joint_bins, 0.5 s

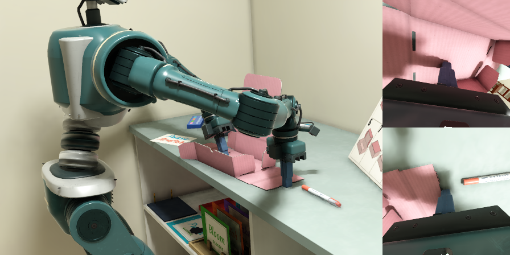R joints 62 53 -81 102 71 -81 44, 437 -258 812, 0 -1 -100, 8 -100 1, 0. L joints 83 34 -113 106 82 -41 78, 404 37 816, 4 -43 -90, 7 -90 43, 0. Torso joints 392. Base. Camera -323 -1408 1338, 38 89 -25, 91 -41 -8

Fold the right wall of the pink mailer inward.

129 127 129 129 129 126 130 1 128 128 128 128 128 128 128 0 128 128 128 128
